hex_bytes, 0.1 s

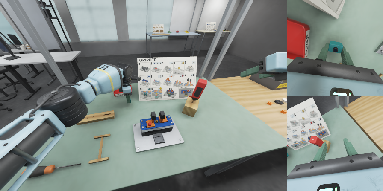R 422 175 332, 10 70 71, 99 0 -15, 54. L -106 435 480, 0 100 0, 26 0 -97, 39. Base. Head 0 40. Camera 488, 0 64 76, 100 0 0

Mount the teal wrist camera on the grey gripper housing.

80080080080080080082B8018007D8800800800BBB800800800800800
